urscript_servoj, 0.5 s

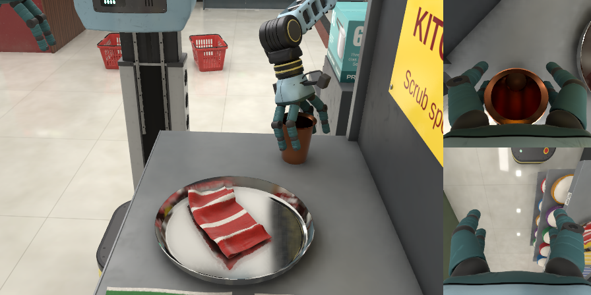R joints 144 38 -130 110 -52 78 143, 423 -160 260, 0 0 -100, 0 100 0, 112, tips 19 -66 131, 19 66 131, -19 66 131, -19 -66 131. L joints 85 87 -100 117 -120 74 -5, 436 442 67, 25 28 -93, 74 -67 0, 91, tips 19 53 131, 19 -53 131, -19 -53 131, -19 53 131. Torso joints 716. Camera 1264 315 507, -87 -5 -50, -6 100 0
servoj([2.5053, 0.6583, -2.2627, 1.9123, -0.9099, 1.3571, 2.4934]) # right
rq_move(0) # right
set_thumb([0.019, -0.066, 0.131]) # right
set_index([0.019, 0.066, 0.131]) # right
set_middle([-0.019, 0.066, 0.131]) # right
set_ring([-0.019, -0.066, 0.131]) # right
servoj([1.4827, 1.5208, -1.7467, 2.0507, -2.0987, 1.2844, -0.0817]) # left
rq_move(48) # left
set_thumb([0.019, 0.053, 0.131]) # left
set_index([0.019, -0.053, 0.131]) # left
set_middle([-0.019, -0.053, 0.131]) # left
set_ring([-0.019, 0.053, 0.131]) # left
set_torso([0.716])

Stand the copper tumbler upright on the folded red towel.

servoj([1.4744, 1.5368, -1.7445, 2.1148, -2.1119, 1.3081, -0.0381]) # left
rq_move(54) # left
set_thumb([0.019, 0.050, 0.131]) # left
set_index([0.019, -0.051, 0.131]) # left
set_middle([-0.019, -0.051, 0.131]) # left
set_ring([-0.019, 0.051, 0.131]) # left
